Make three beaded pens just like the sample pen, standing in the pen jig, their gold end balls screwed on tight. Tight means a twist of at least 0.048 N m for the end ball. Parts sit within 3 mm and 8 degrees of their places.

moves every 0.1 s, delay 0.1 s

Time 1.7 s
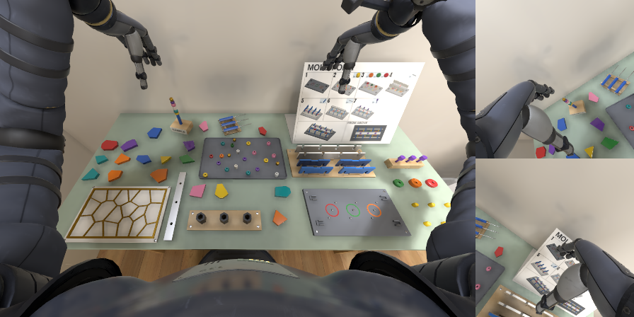C555 R570558359500600500498500600096t515488623i521606624m504606625r487607622l472604602e623555293 L447554357500600500502500400096t515512623i521394624m504394625r487393622l472396602e399563304 E499555

hold
R500498500 L500498500
R500492500e500492500 L500492500e500492500
R500485500e500484500 L500485500e500485500
R500478499e500480500 L500478499e500479500
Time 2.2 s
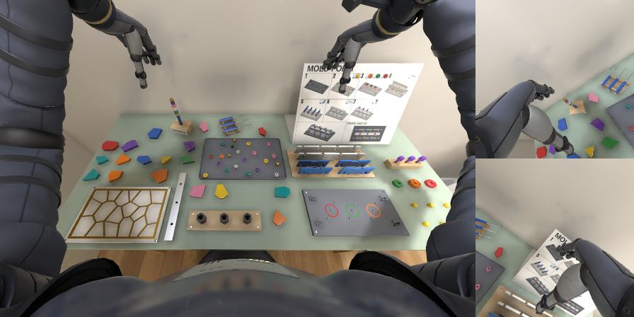C555 R570558359500600500498500600096t515488623i521606624m504606625r487607622l472604602e623556293 L447553357500600500502500400096t515512623i521394624m504394625r487393622l472396602e399563304 E499555

R500473499e499477501 L500474499e501476501
R500474500e499476501 L500474500e501475501
R500477500e500477500 L500476500e500477500
R500478500e500478500 L500477500e500477500
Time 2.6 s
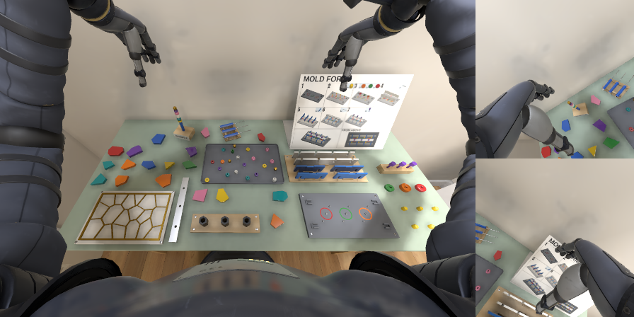C555 R570557359500600500498500600096t515488623i521606624m504606625r487607622l472604602e622554294 L447552357500600500502500400096t515512623i521394624m504394625r487393622l472396602e400562304 E499555

R500477500e500477500 L500477500e500477500
R500477500e500477500 L500477500e500477500
R500477499e500477500 L500478500e500478500
R500479499e500478499 L500479500e500479500
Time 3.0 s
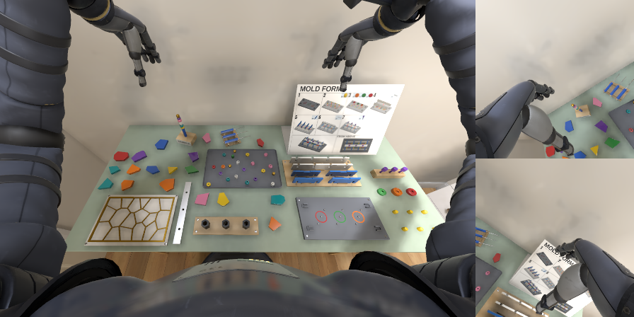C555 R570556359500600500498500600096t515488623i521606624m504606625r487607622l472604602e622554294 L447552357500600500502500400096t515512623i521394624m504394625r487393622l472396602e400561305 E499555

R500482500e501480499 L500482499e499481499
R500487500e502483498 L500487499e498485498
R500494500 L500494500
R500498500
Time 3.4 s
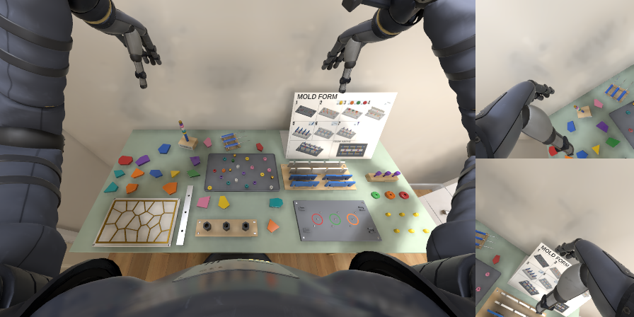C555 R570558359500600500498500600096t515488623i521606624m504606625r487607622l472604602e623554293 L447553357500600500502500400096t515512623i521394624m504394625r487393622l472396602e399562304 E499555

hold
hold
hold
hold
B500500503
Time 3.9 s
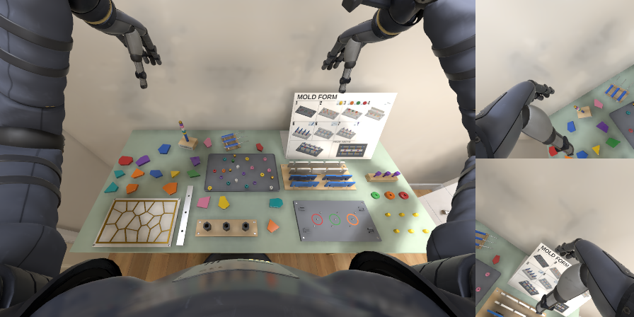C555 R570558359500600500498500600096t515488623i521606624m504606625r487607622l472604602e623554293 L447553357500600500502500400096t515512623i521394624m504394625r487393622l472396602e399562304 E499555

B500500509
B500500518
B500500526
R498500500 L498500499 B500500533
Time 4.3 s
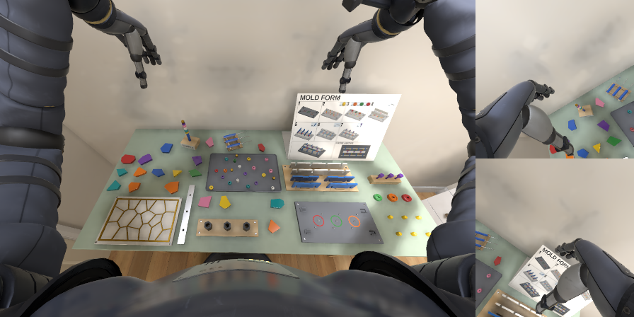C555 R570558359500600500498500600096t515488623i521606624m504606625r487607622l472604602e621554294 L447553357500600500502500400096t515512623i521394624m504394625r487393622l472396602e398562303 E499555

B500500539
B500500545
R499499500 L499499500 B500500551
B500500557
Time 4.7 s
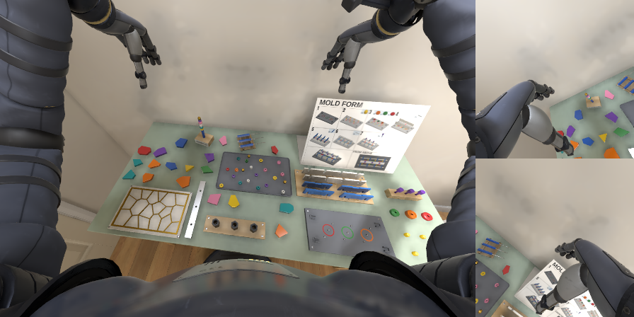C555 R569558359500600500498500600096t515488623i521606624m504606625r487607622l472604602e622554293 L447553357500600500502500400096t515512623i521394624m504394625r487393622l472396602e399562304 E499555

B500500563
L498500499 B500500568
R499500500 B500500572
B500500576
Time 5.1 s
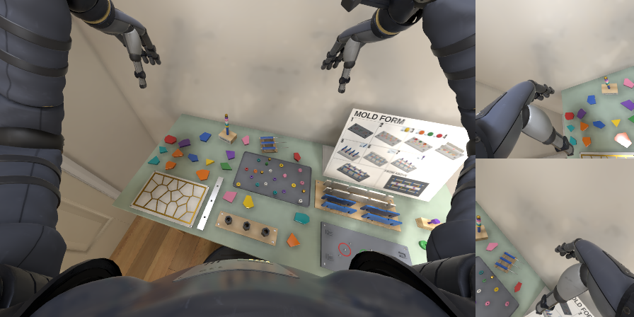C555 R569558359500600500498500600096t515488623i521606624m504606625r487607622l472604602e620554296 L446553357500600500502500400096t515512623i521394624m504394625r487393622l472396602e397562301 E499555

B500500579
R499499499 B500500582
B500500583
B500500585
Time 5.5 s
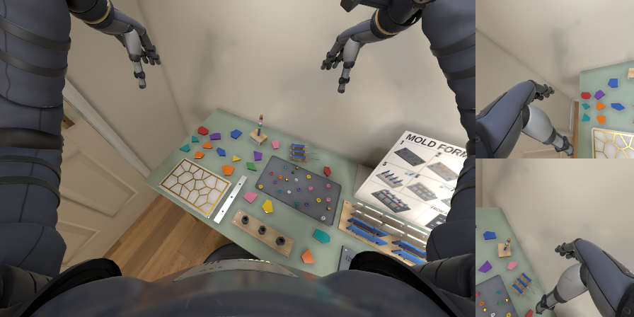C555 R569558359500600500498500600096t515488623i521606624m504606625r487607622l472604602e622554293 L446553357500600500502500400096t515512623i521394624m504394625r487393622l472396602e399562304 E499555

B500500585
B500500585
B500500584
B500500583
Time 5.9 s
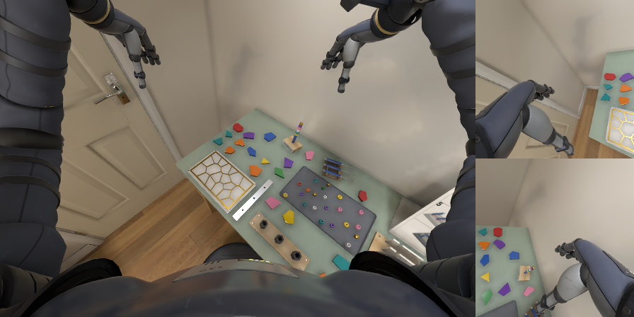C555 R569558359500600500498500600096t515488623i521606624m504606625r487607622l472604602e622554293 L446553357500600500502500400096t515512623i521394624m504394625r487393622l472396602e399562304 E499555

B500500581
B500500579
B500500575
B500500571
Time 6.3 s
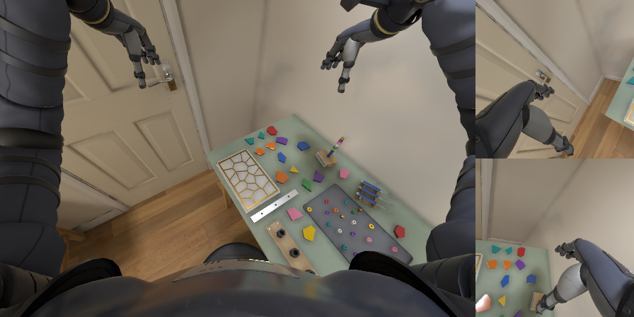C555 R569558359500600500498500600096t515488623i521606624m504606625r487607622l472604602e620554297 L446553357500600500502500400096t515512623i521394624m504394625r487393622l472396602e397562301 E499555

B500500566
R501500500 B500500561
B500500555
R501500499 L501500500 B500500549
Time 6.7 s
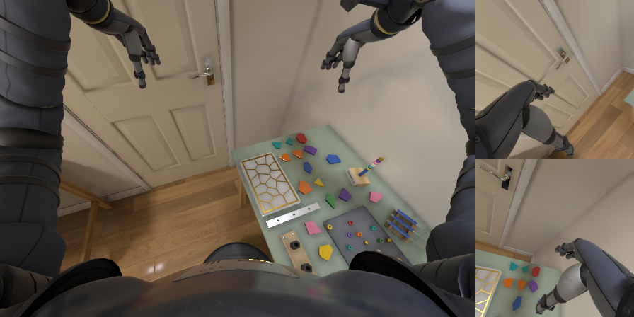C555 R569557359500600500498500600096t515488623i521606624m504606625r487607622l472604602e622554293 L446553357500600500502500400096t515512623i521394624m504394625r487393622l472396602e399562304 E499555

R501500499 B500500543
B500500536
B500500529
B500500522
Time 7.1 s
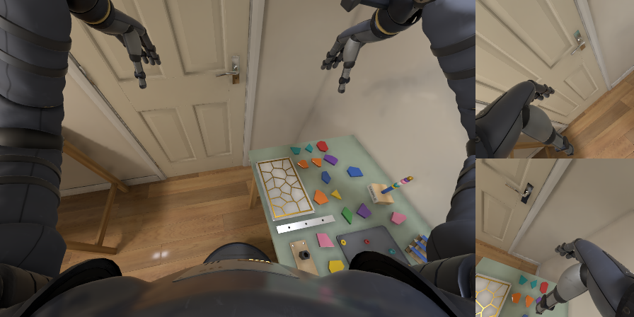C555 R569558359500600500498500600096t515488623i521606624m504606625r487607622l472604602e623554293 L447553357500600500502500400096t515512623i521394624m504394625r487393622l472396602e399562304 E499555

R502500499 L502499500 B500500514
B500500507
B497500501
L501500500 B490500497
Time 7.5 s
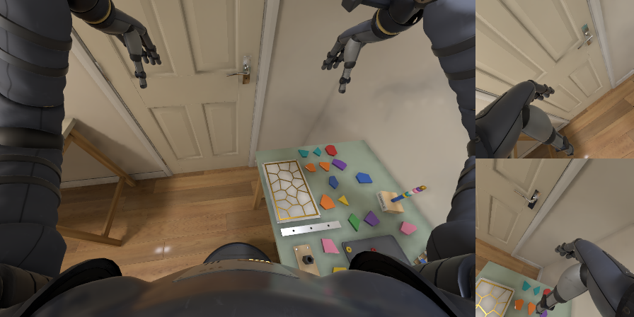C555 R570558359500600500498500600096t515488623i521606624m504606625r487607622l472604602e623554293 L447553357500600500502500400096t515512623i521394624m504394625r487393622l472396602e400562304 E499555

B480500494
B470500492
B461500491
B453501489
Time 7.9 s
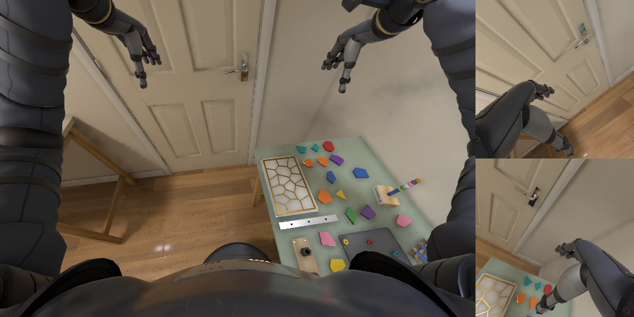C555 R569558359500600500498500600096t515488623i521606624m504606625r487607622l472604602e623554292 L447553357500600500502500400096t515512623i521394624m504394625r487393622l472396602e399562304 E499555

B446501487
B440501486
B436501486
B432501485
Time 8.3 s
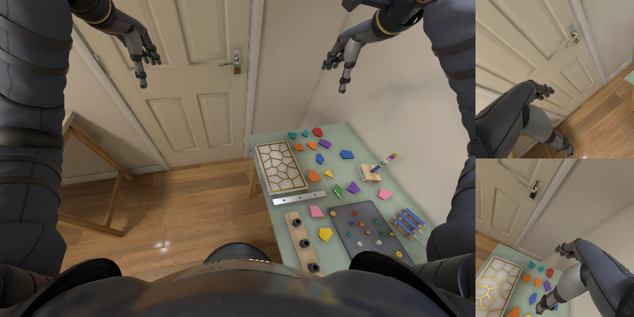C555 R569558359500600500498500600096t515488623i521606624m504606625r487607622l472604602e622554293 L447553357500600500502500400096t515512623i521394624m504394625r487393622l472396602e399562304 E499555

B430501484
B430501484
B431501484
B433501485
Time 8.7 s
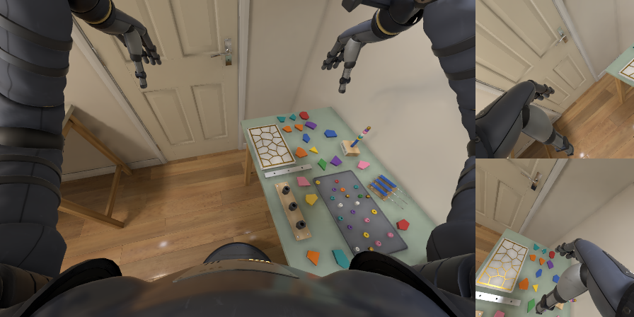C555 R569557359500600500498500600096t515488623i521606624m504606625r487607622l472604602e623554289 L447553357500600500502500400096t515512623i521394624m504394625r487393622l472396602e400562301 E499555

B437501485
B443501487
B449501489
B456501491
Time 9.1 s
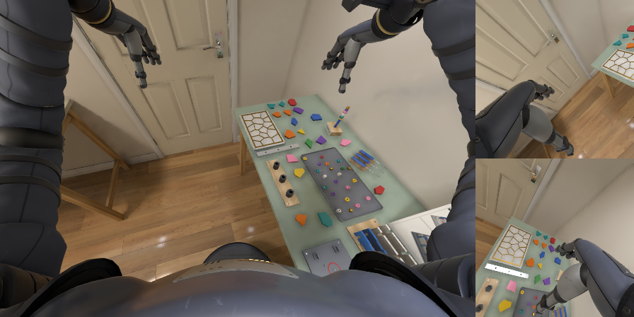C555 R569557359500600500498500600096t515488623i521606624m504606625r487607622l472604602e623554291 L447553357500600500502500400096t515512623i521394624m504394625r487393622l472396602e400562303 E499555

B464500492
B473500495
B483500496
R500501503 B493500497
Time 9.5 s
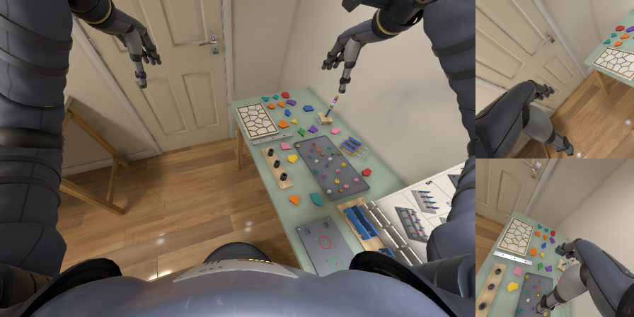C555 R569557359500600500498500600096t515488623i521606624m504606625r487607622l472604602e623554294 L447553357500600500502500400096t515512623i521394624m504394625r487393622l472396602e399562305 E499555

hold
hold
hold
hold
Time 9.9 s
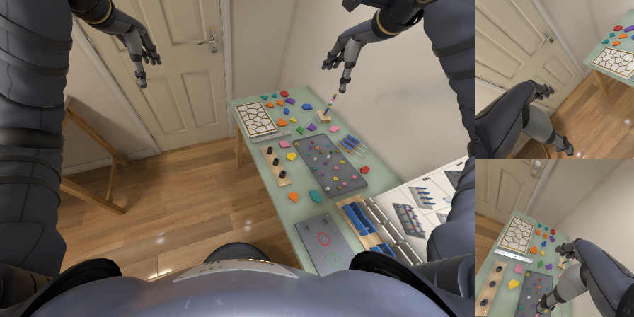C555 R570558359500600500498500600096t515488623i521606624m504606625r487607622l472604602e623554292 L447553357500600500502500400096t515512623i521394624m504394625r487393622l472396602e399562303 E499555

hold
hold
hold
E499499
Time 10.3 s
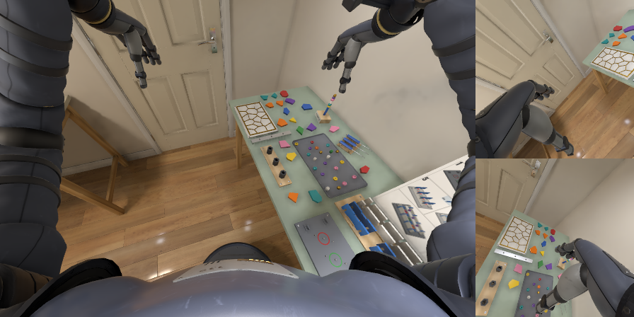C555 R570557359500600500498500600096t515488623i521606624m504606625r487607622l472604602e623554293 L447553357500600500502500400096t515512623i521394624m504394625r487393622l472396602e399562304 E499555

E483493
E455482
E423469
E403461
